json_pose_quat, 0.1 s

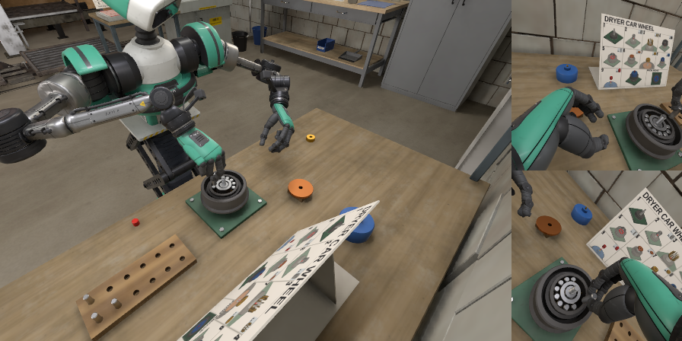R 509 -108 1005, 0 0 -100, 97 26 0, 2, tips 15 37 124, 24 55 125, 6 52 125, -10 43 56, -22 42 51. L 510 103 993, 0 -74 -67, -100 0 0, 28, tips 15 -25 124, 24 -68 125, 6 -68 125, -10 -41 66, -22 -40 60. Base. Camera 942 -367 1471, -53 51 -68, 69 72 0
{"right": {"position": [0.509, -0.108, 1.005], "rotation": [0.000, -0.610, -0.792, 0.002], "gripper": 0.002, "thumb": [0.015, 0.037, 0.124], "index": [0.024, 0.055, 0.125], "middle": [0.006, 0.052, 0.125], "ring": [-0.010, 0.043, 0.056], "little": [-0.022, 0.042, 0.051]}, "left": {"position": [0.510, 0.103, 0.993], "rotation": [0.288, 0.646, -0.646, 0.288], "gripper": 0.028, "thumb": [0.015, -0.025, 0.124], "index": [0.024, -0.068, 0.125], "middle": [0.006, -0.068, 0.125], "ring": [-0.010, -0.041, 0.066], "little": [-0.022, -0.040, 0.060]}, "base": [0.000, 0.000, 0.000]}

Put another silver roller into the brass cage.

{"right": {"position": [0.509, -0.108, 0.993], "rotation": [0.001, -0.609, -0.793, -0.001], "gripper": 0.000, "thumb": [0.016, 0.048, 0.120], "index": [0.022, 0.048, 0.122], "middle": [0.006, 0.047, 0.123], "little": [-0.021, 0.041, 0.051]}, "left": {"position": [0.510, 0.102, 0.993], "middle": [0.006, -0.067, 0.125], "ring": [-0.010, -0.040, 0.065]}, "base": [0.000, 0.000, 0.001]}
